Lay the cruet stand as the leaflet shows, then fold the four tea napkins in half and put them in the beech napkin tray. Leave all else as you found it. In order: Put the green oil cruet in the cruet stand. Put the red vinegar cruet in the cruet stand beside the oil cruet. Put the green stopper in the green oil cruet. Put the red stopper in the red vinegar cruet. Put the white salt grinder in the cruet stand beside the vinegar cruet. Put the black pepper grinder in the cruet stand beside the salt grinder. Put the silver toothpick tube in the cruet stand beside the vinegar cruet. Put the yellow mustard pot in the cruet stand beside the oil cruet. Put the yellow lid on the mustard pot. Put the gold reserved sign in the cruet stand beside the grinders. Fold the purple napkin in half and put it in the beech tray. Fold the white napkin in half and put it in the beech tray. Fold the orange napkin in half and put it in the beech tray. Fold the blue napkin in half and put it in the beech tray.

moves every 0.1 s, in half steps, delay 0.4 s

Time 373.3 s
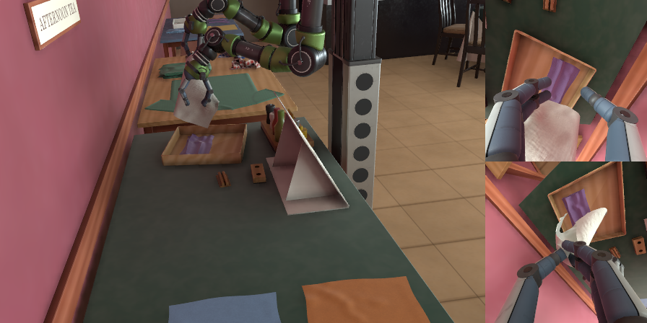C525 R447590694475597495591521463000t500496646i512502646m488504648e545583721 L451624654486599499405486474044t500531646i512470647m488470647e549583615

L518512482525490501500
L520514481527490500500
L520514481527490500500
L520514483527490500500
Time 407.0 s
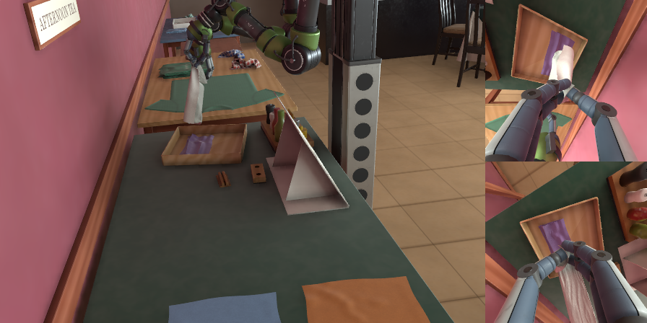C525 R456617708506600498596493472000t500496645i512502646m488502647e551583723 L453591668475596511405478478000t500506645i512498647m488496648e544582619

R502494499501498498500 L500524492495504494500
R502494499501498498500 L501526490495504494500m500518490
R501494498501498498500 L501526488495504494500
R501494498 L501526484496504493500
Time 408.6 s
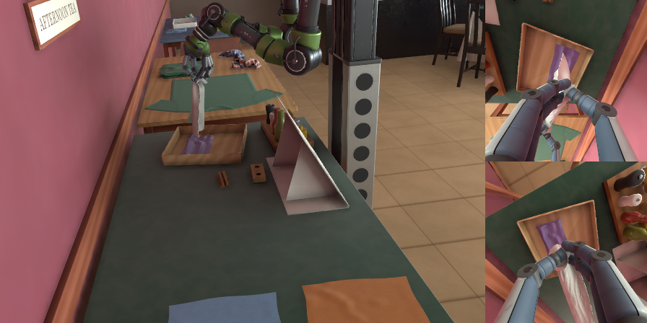C525 R457615708511599498596489475000t500496645i512502646m488503648e548583722 L452603662485599506402486485000t500506645i512499647m488497648e545582617

hold
hold
hold
hold
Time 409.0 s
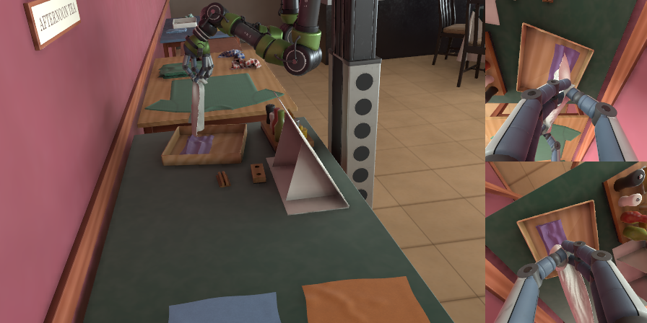C525 R457615708511599498596489475000t500496645i512502646m488503648e548583722 L452603662485599506402486485000t500506645i512499647m488497648e545582617

hold
hold
hold
hold
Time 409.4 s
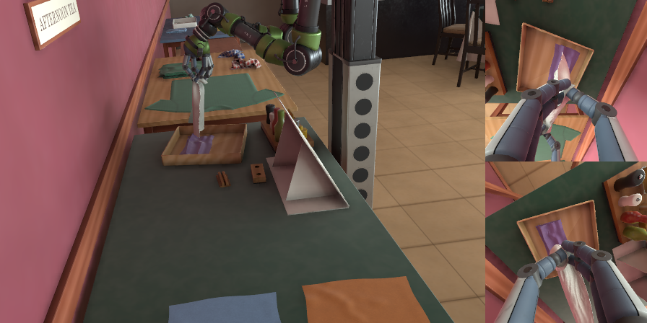C525 R457615708511599498596489475000t500496645i512502646m488503648e548583722 L452603662485599506402486485000t500506645i512499647m488497648e545582617

hold
hold
hold
hold
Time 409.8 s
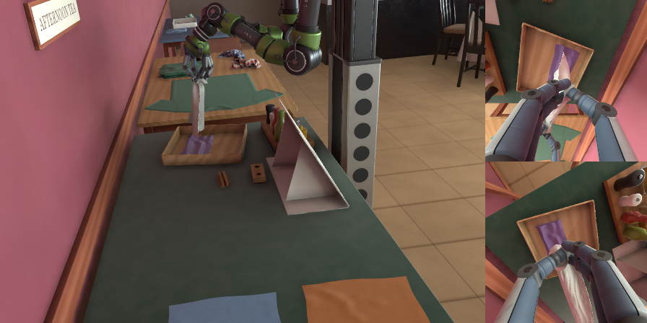C525 R457615708511599498596489475000t500496645i512502646m488503648e548583722 L452603662485599506402486485000t500506645i512499647m488497648e545582617

B500502500
B500507500
B500514500
B499521500
B499528500
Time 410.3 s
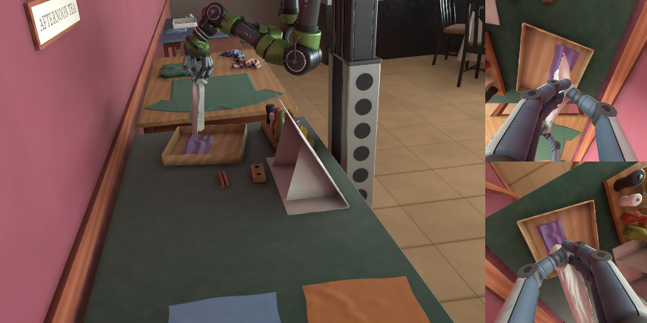C525 R457615708511599498596489475000t500496645i512502646m488503648e548583722 L452603662485599506402486485000t500506645i512499647m488497648e545582617

B499534500
B499540500
B498545500
B498551500
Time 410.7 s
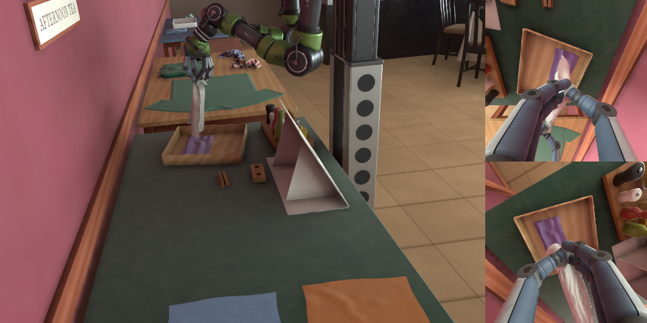C525 R457615703511599498596489475000t500496645i512502646m488503648e549583717 L453603657485599506402486485000t500506645i512499647m488497648e546582613

B499556500
B499560500
B498564500
B497568500
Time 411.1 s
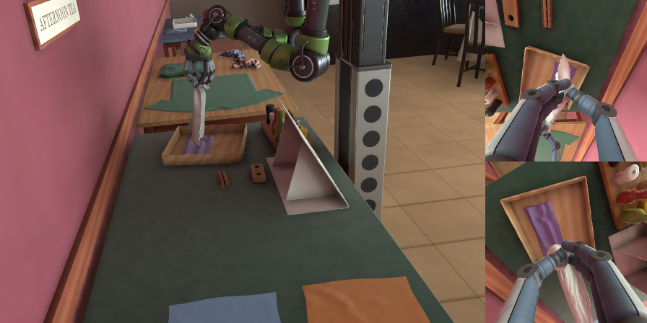C525 R460615685511599498596489475000t500496645i512502646m488503648e551583702 L455603639485599506402486485000t500506645i512499647m488497648e548582597

B498571500
B498572500
B498574500
B498575500
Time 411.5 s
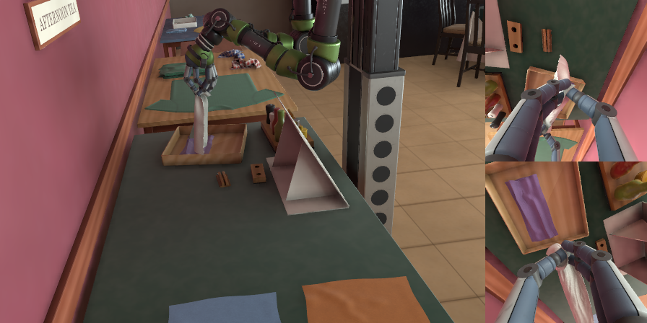C525 R463615657511599498596489475000t500496645i512502646m488503648e555583671 L459603611485599506402486485000t500506645i512499647m488497648e552582566

B498576500
B498575500
B498574500
B498572500
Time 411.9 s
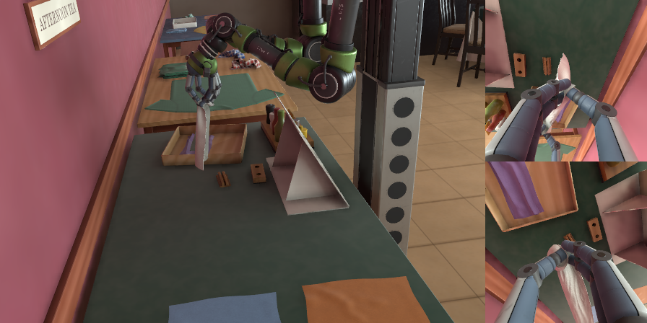C525 R467615627511599498596489475000t500496645i512502646m488503648e559583641 L463603581485599506402486485000t500506645i512499647m488497648e556582536

B498571500
B498568500
B498564500
B498560500
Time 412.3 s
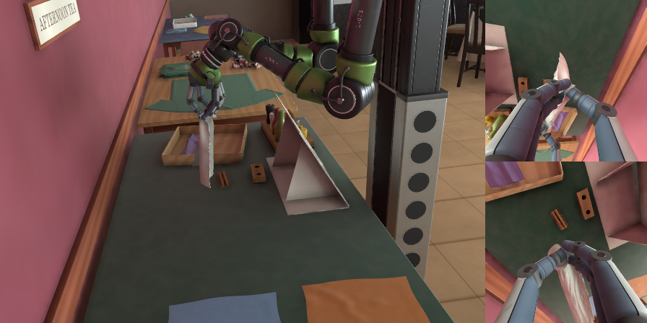C525 R471615596511599498596489475000t500496645i512502646m488503648e563583610 L467603550485599506402486485000t500506645i512499647m488497648e560582506

B498556500
B498551500
B499546500
B499540500
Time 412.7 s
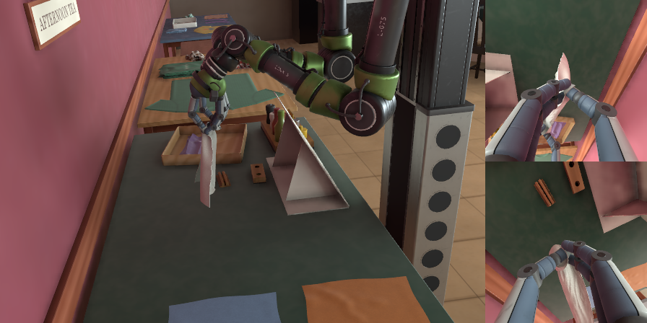C525 R475615573511599498596489475000t500496645i512502646m488503648e566583590 L470603527485599506402486485000t500506645i512499647m488497648e563582486

B499534500
B499528500
B500521500
B500514500
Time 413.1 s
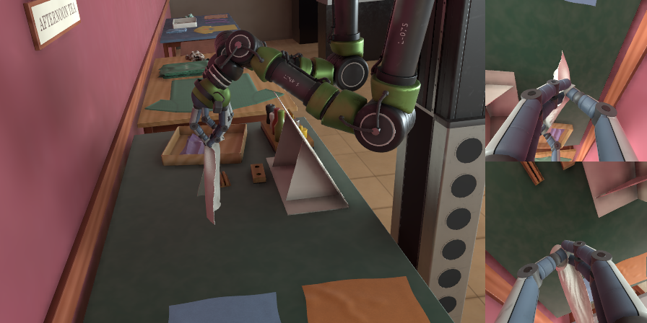C525 R477615552511599498596489475000t500496645i512502646m488503648e569583569 L473603506485599506402486485000t500506645i512499647m488497648e566582464

B500507500
hold
hold
hold
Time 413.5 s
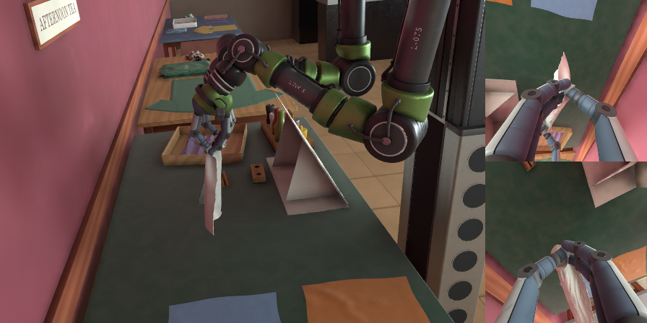C525 R479615541511599498596489475000t500496645i512502646m488503648e571583556 L474603495485599507402486485000t500506645i512499647m488497648e567582451

hold
hold
hold
hold
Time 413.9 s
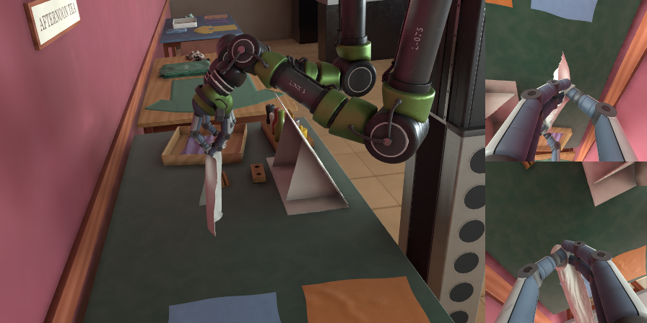C525 R479615541511599498596489475000t500496645i512502646m488503648e571583555 L474603495485599506402486485000t500506645i512499647m488497648e567582451

hold
hold
hold
hold
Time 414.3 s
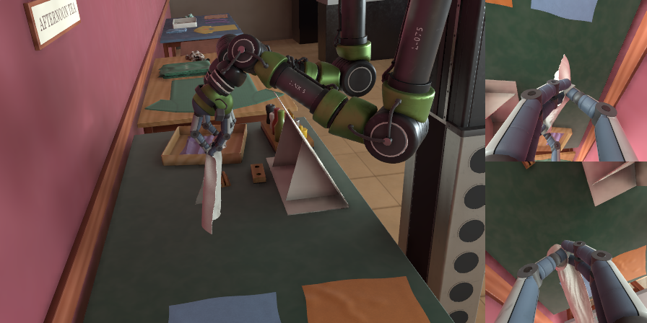C525 R479615541511599498596489475000t500496645i512502646m488503648e571583555 L474603495485599506402486485000t500506645i512499647m488497648e567582451

hold
hold
hold
hold
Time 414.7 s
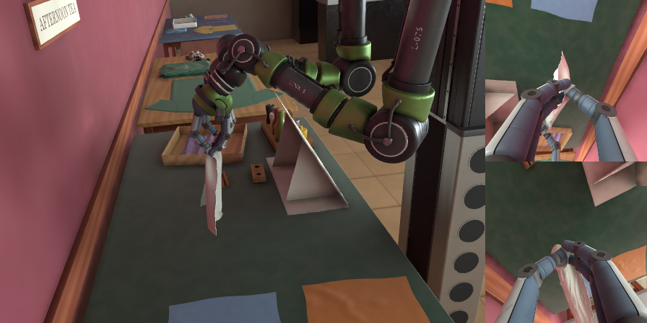C525 R479615541511599498596489475000t500496645i512502646m488503648e571583555 L474603495485599506402486485000t500506645i512499647m488497648e567582451

hold
hold
hold
hold
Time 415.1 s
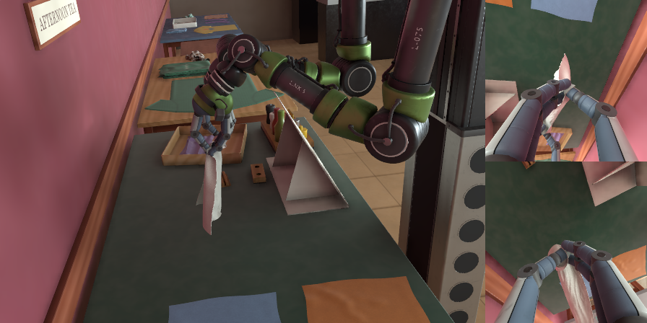C525 R479615541511599498596489475000t500496645i512502646m488503648e571583555 L474603495485599506402486485000t500506645i512499647m488497648e567582451

hold
hold
hold
hold
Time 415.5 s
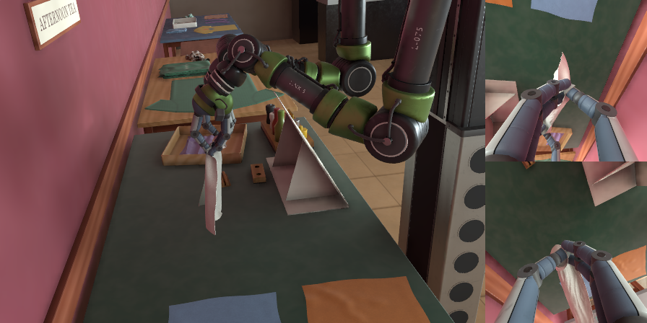C525 R479615541511599498596489475000t500496645i512502646m488503648e571583555 L474603495485599506402486485000t500506645i512499647m488497648e567582451

hold
hold
hold
hold
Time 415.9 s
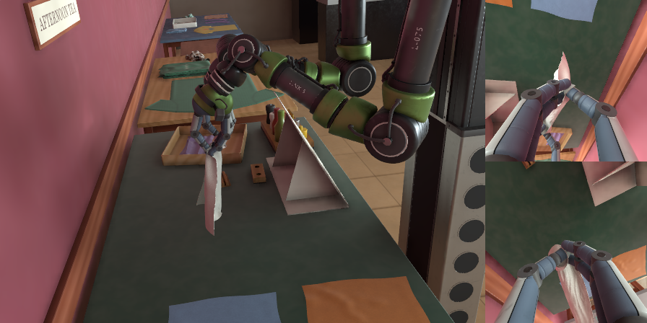C525 R479615541511599498596489475000t500496645i512502646m488503648e571583555 L474603495485599506402486485000t500506645i512499647m488497648e567582451

hold
hold
hold
hold
hold
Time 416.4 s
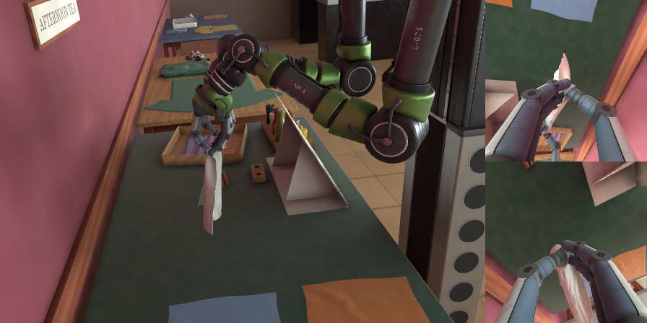C525 R479615541511599498596489475000t500496645i512502646m488503648e571583555 L474603495485599506402486485000t500506645i512499647m488497648e567582451

hold
hold
hold
hold
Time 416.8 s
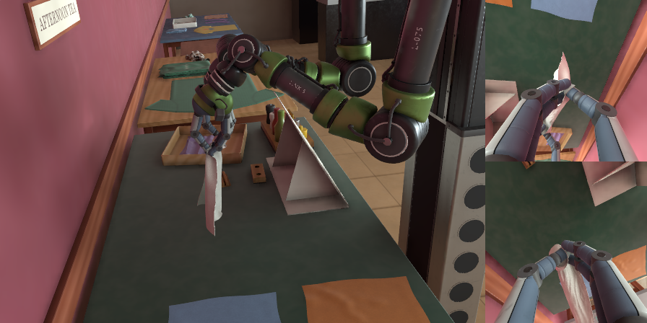C525 R479615541511599498596489475000t500496645i512502646m488503648e571583555 L474603495485599506402486485000t500506645i512499647m488497648e567582451

hold
hold
hold
hold
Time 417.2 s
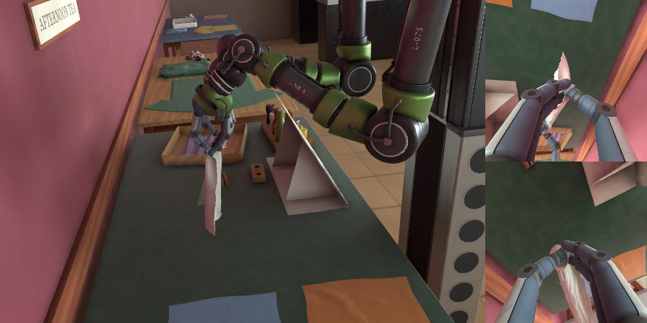C525 R479615541511599498596489475000t500496645i512502646m488503648e571583555 L474603495485599506402486485000t500506645i512499647m488497648e567582451

hold
hold
R495498494 L497500495
R488500490 L492500491
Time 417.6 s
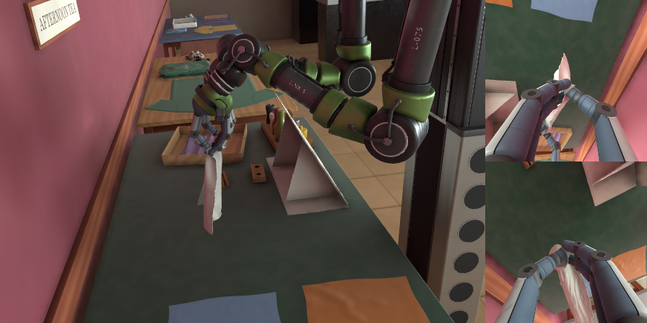C525 R479615541511599498596489475000t500496645i512502646m488503648e571583555 L474603495485599506402486485000t500506645i512499647m488497648e567582451

R478500483501498502500 L484502485
R469502478501498504500 L477504481
R462504472 L470508474
R458506471500498506500 L467510471499498498500
R457508469500498506500 L465512469
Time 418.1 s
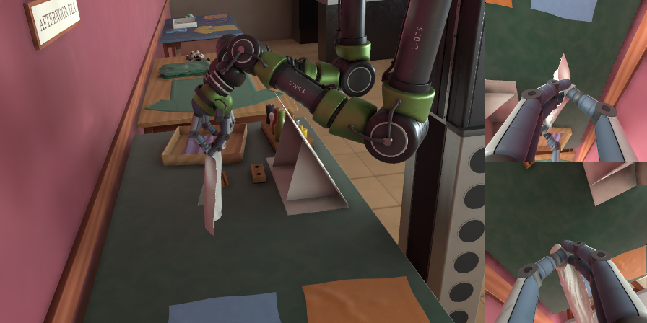C525 R478615540511599498596489475000t500496645i512502646m488503648e569583555 L473603495485599506402486485000t500506645i512499647m488497648e567582451

R457510469500496506500 L465512471
R457510471500496506500 L467514471
R458512471 L469516472
R458514473500498506500 L469518472498498499500
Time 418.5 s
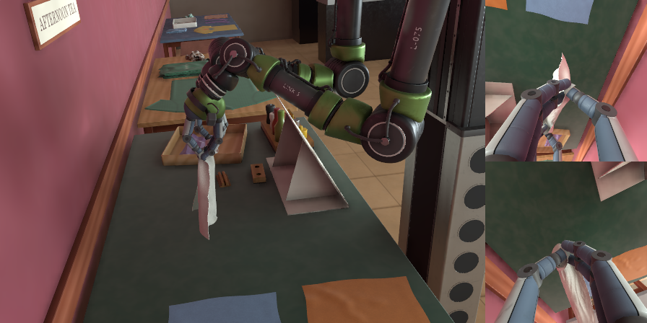C525 R471616536508600499597491476000t500496645i512502646m488503648e564583553 L468604491486599506402487485000t500506645i512499647m488497648e564582451

R460516472500498506500 L469520472
R460516474500498506500 L468520474
R460518474501496504500 L468522474500498500500
R457522475501496504500 L468526474501498498500
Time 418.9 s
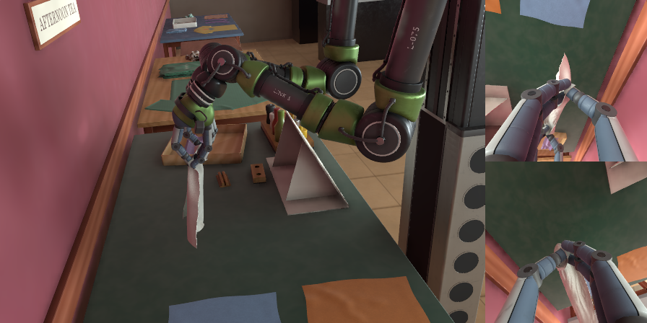C525 R465618532506600499597494478000t500496645i512502646m488503648e559583552 L463607487486599506402487484000t500506645i512499647m488497648e562581451

R455526474501496504500 L468530474499496498500
R455528474501496504500 L466534473
R455532474501496504500 L466536475499496498500
R459534477 L469538476
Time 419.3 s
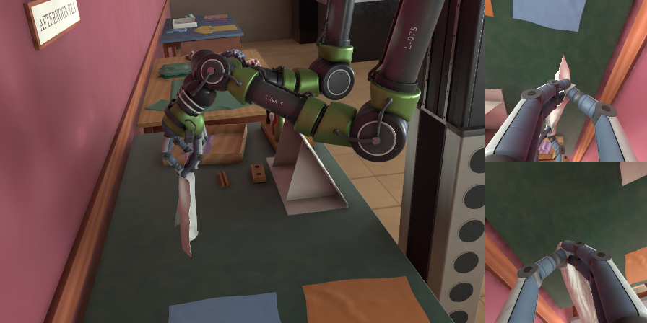C525 R458621528503600499598497479000t500496645i512502646m488503648e554582550 L458610482487599505402488483000t500506645i512499647m488497648e560581451

R463534479499496504500 L473540478
R470534481 L479540479499498498500
R478534483499496502500 L485540481
R487534486 L492538483499498498500
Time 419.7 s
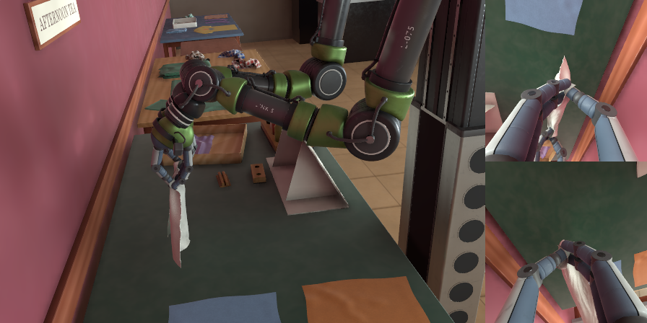C525 R451625524502600500598498481000t500496645i512502646m488503648e548581548 L452615478488599504402489482000t500506645i512499647m488497648e556580452

R497532489500496500500 L498538487
R505532489500496500500 L505536489
R511530491500496500500 L514536489499500498500
R517530492499496498500 L519536491
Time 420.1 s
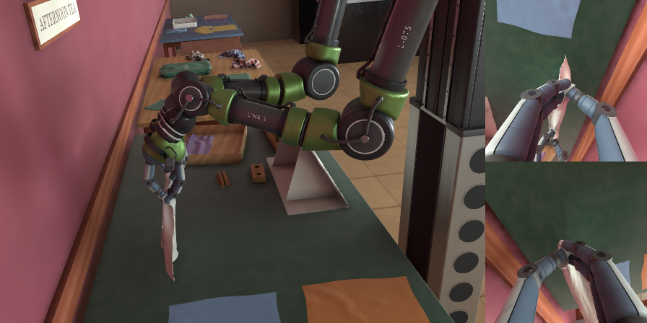C525 R444632520500600500599500483000t500496645i512502646m488503648e543580546 L448623475490599504402491480000t500506645i512499647m488497648e553579451

R521530494499496496500 L525536493
R524532495499496496500 L527536493499500498500
R526532495499496496500 L531538494
R528532496499496496500 L533538495499502498500
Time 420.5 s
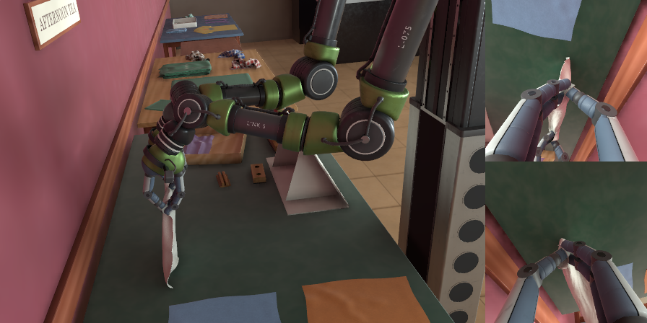C525 R444636519501600500599499485000t500496645i512502646m488503648e543580546 L448628473491600503402492480000t500506645i512499647m488497648e554580451

R528530496499496496500 L535538496
R530530496498496493500 L535538496501502498500
R530532496498496493500 L533538495501502498500
R532532497498498493500 L535540496501502496500
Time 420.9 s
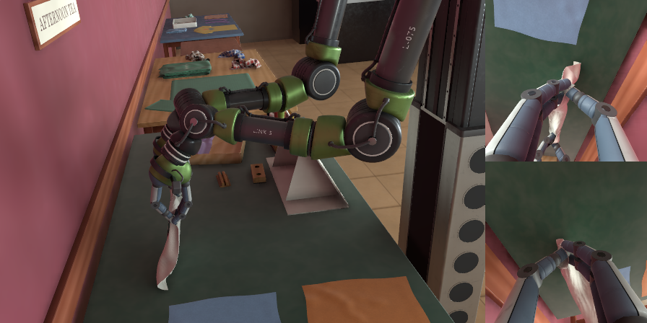C525 R448642518503600500599497487000t500496645i512501646m488503648e545580546 L452634472492600503402493480000t500506645i512499647m488497648e557580450

R534532498500498494500 L535538496
R536532498500498494500 L537540496501502496500
R538532499500496494500 L540540497
R540534499500496492500 L542540498501504496500
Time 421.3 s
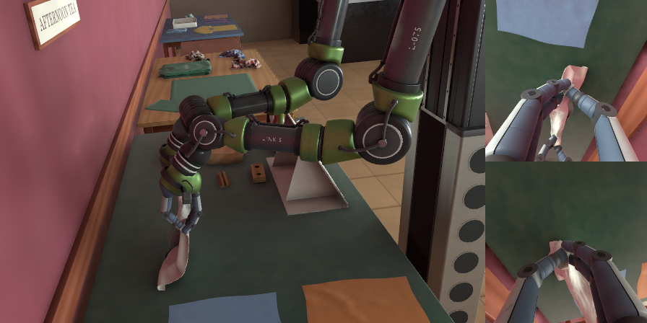C525 R452647517506600499599494489000t500496645i512501646m488503648e547581547 L457641471494600503402494481000t500506645i512499647m488497648e561581449

R542534500498498491500 L542542498
R542534500498498491500 L542542498501504496500
R542532500498498493500 L542540500
R542532500500498494500 L544540500499502496500
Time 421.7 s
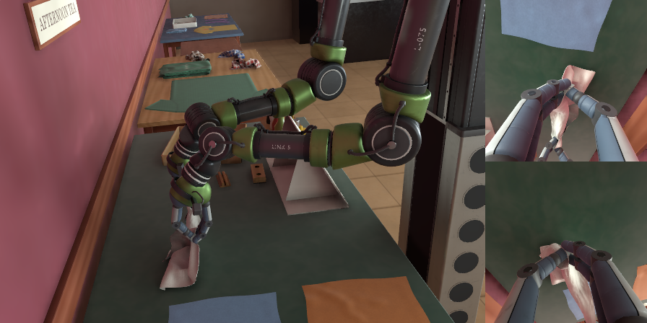C525 R457652517510600499599490490000t500496645i512501646m488503648e549581547 L462647471496600503402496482000t500506645i512499647m488497648e565582448

R544532500500498494500 L542538500499502496500
R542532500500498494500 L542538500499502496500
R539532501500498494500 L542538500499502496500
R539532501500498494500 L539538501
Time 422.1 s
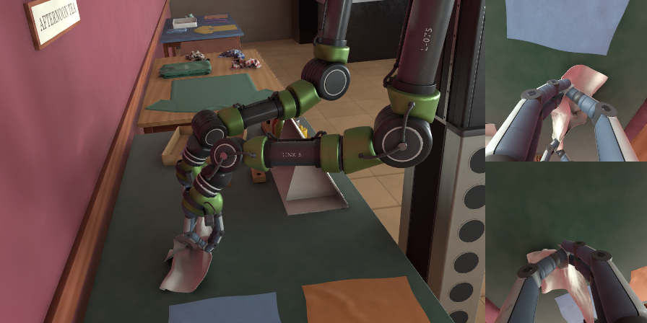C525 R465658517515599499599485492000t500496645i512501646m488503648e552582548 L470655470498600504401498484000t500506645i512499647m488497648e570583446

R539532501500498492500 L539536501499504498500
R541532502498496491500 L542538500499504496500
R539532501 L542536500
R539532501498496493500 L539536501497502495500
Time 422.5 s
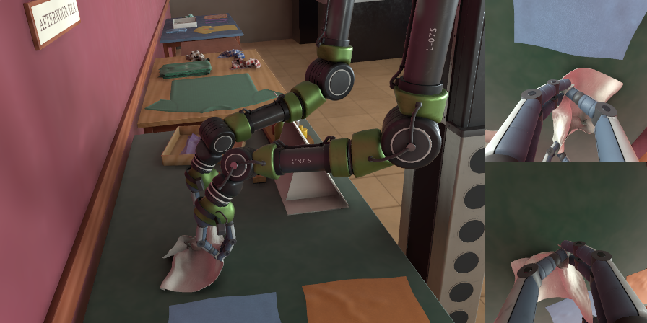C525 R470663517518598499598482492000t500496645i512501646m488503648e554582549 L475660470500600503401501485000t500506645i512499647m488497648e573583446

R539530501500498494500 L539534501
R537530501500498494500 L537532503497502497500
R535526502500498494500 L535530502499502498500
R529522502 L529524502499502498500
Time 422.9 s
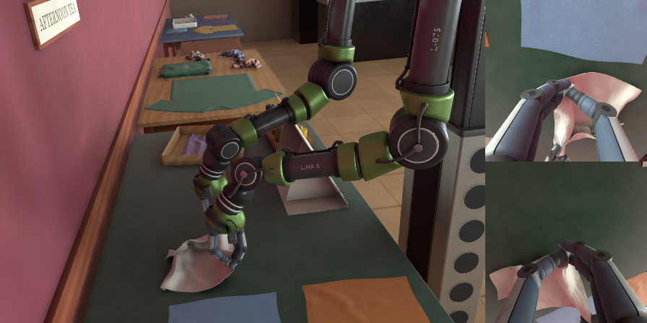C525 R477669517523597499597477494000t500496645i512501646m488503648e557582550 L482667470502600503401503487000t500506645i512499647m488497648e576583444

R522516502499498496500 L523518500
R515510500 L515510500
hold
hold
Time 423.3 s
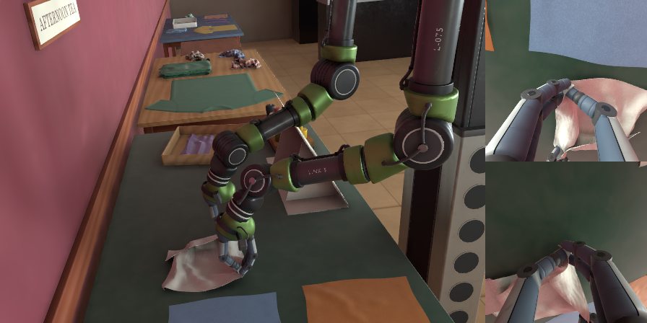C525 R483674517526597499596474495000t500496645i512501646m488503648e558582551 L488672471504600501401504488000t500506645i512499647m488497648e578583444

hold
hold
hold
hold
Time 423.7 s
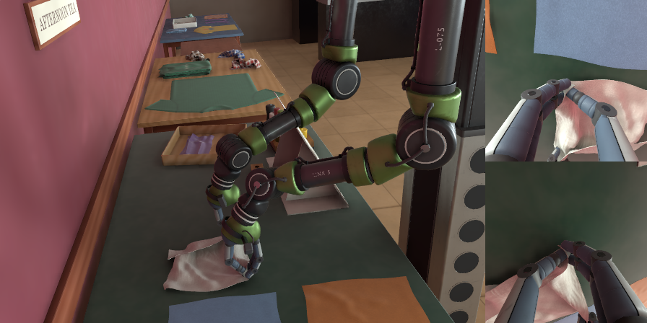C525 R485675517528596499596472496000t500496645i512501646m488503648e559583551 L490674471505600501401505488000t500506645i512499647m488497648e579583444

hold
R501498502499502496500 L504500501
R505498506498504491500 L506500502
R506500508498506485500 L509500505
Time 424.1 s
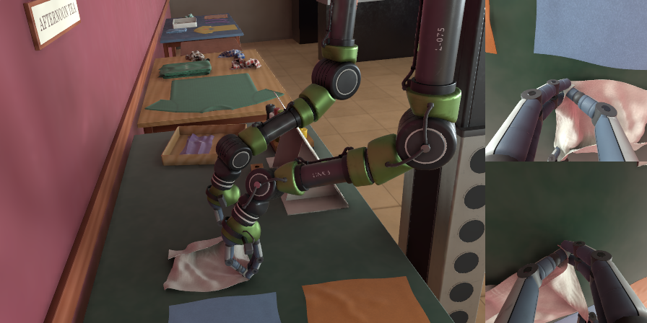C525 R485675517528596499596472496000t500496645i512501646m488503648e559583551 L490674471505600501401505488000t500506645i512499647m488497648e579583444

R509500511498508479500 L513498506
R511500514498508472500 L515498506
R512500516496510470500 L517498507
R511500518497510468500 L517500507
R513500519497510468500 L519500508
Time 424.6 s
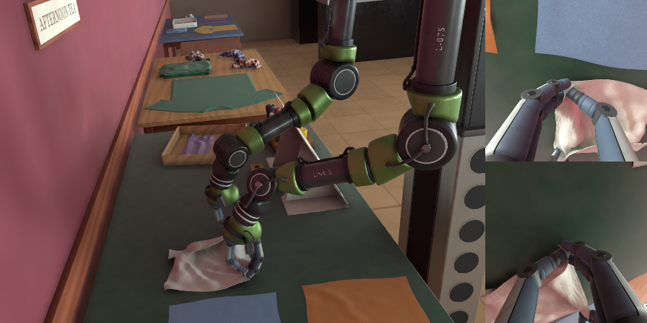C525 R486676518534594497594466494000t500496645i512501646m488503648e556582550 L491674471505600501401505488000t500506645i512499647m488497648e579583443

R511500518496510470500 L519500508
R512500516496510472500 L517500507
R513500514497510474500 L515500506
R509500511497508476500 L513498506
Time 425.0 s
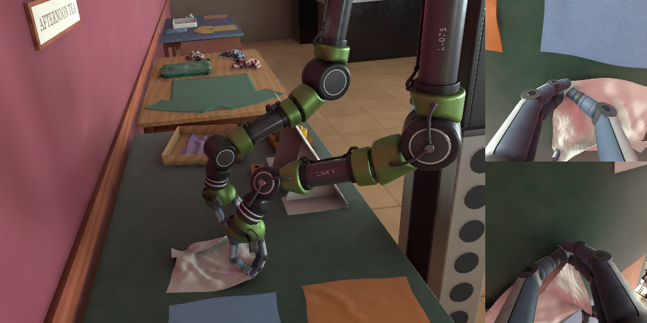C525 R488676521547588494587452490000t500496645i512501646m488503648e552582549 L493674472505600501401505488000t500506645i512499647m488497648e581583443

R508500509497506482500 L511498505
R506498508498504487500
hold
L504500501
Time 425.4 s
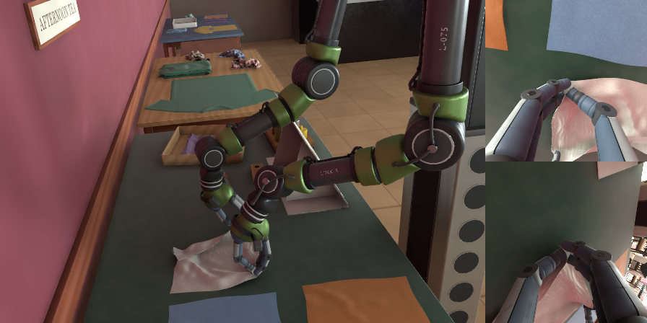C525 R490676523561578489577438486000t500496645i512501646m488502648e543580548 L496674473505600501401505488000t500506645i512499647m488497648e582583442

R504500501501500498500
hold
hold
hold
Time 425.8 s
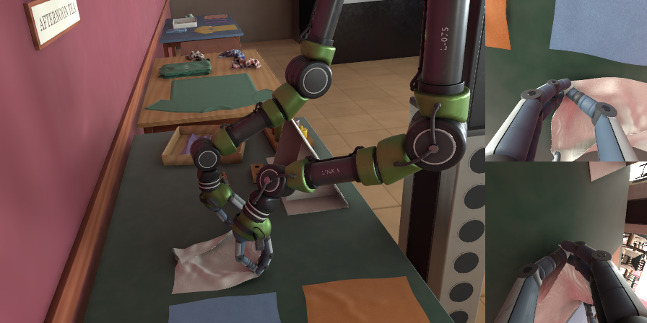C525 R490675524565575487573433486000t500496645i512501646m488502648e540579547 L496674474505600501401505488000t500506645i512499647m488497648e583583442

Rt500517490i500489494m500486492
Rt500503496i500501498m500498496
R501498504t500488499i500514500m500513499
R503498511t500483501i500515501m500513499
R503498520t500482501i500518501m500518500
R505498526t500490501i500510501m500511501
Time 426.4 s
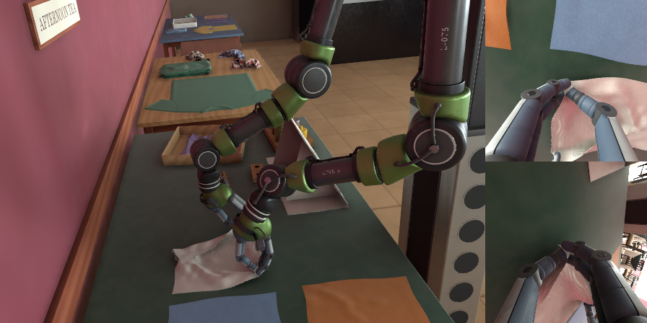C525 R491676524566574487573433485000t500496645i512502646m488502647e539579547 L497674474505600501401505488000t500506645i512499647m488497648e583583441

R502496530t500497500i500505500m500506500
R501494532501500502500t500496500i500504500m500505500
R499486533502498509500t500489500i500512500m500512500
R499476531502498513500t500486500i500514500m500514500
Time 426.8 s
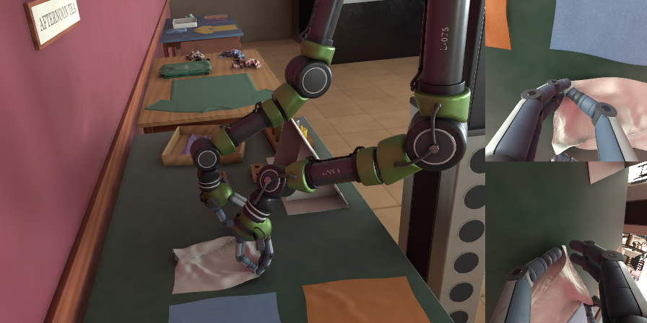C525 R491676525566574487573433485017t500481645i512516646m488515646e540579548 L497674474505600501401505488000t500506645i512499647m488497648e583583441

R500468523504496522500
R500462513506496531500i500506500m500506500
R499458502508494538500
R496456493508494544500
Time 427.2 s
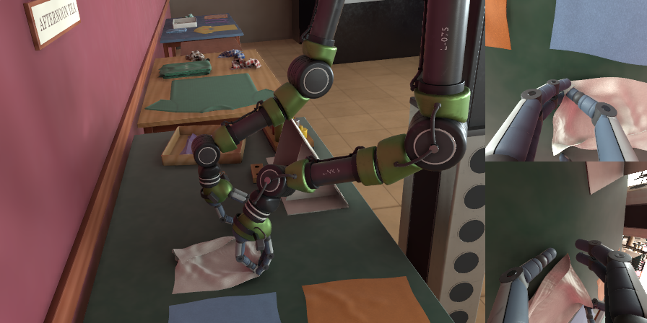C525 R490674531564576487574435485038t500471645i512527647m488527646e544580550 L497674474505600501401505488000t500506645i512499647m488497648e583583441

R495458488508492544500
R496462486507494542500
R498468485506494537500
R498474485504494530500
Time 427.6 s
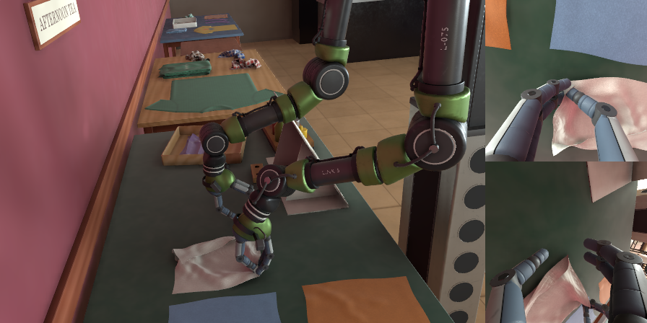C525 R490669533551586491584448485054t500464645i512535647m488535646e558582552 L497674474505600501401505488000t500506645i512499647m488497648e583583441

R500480487503494524500
R499486489501496517500
R500492494501498511500
hold
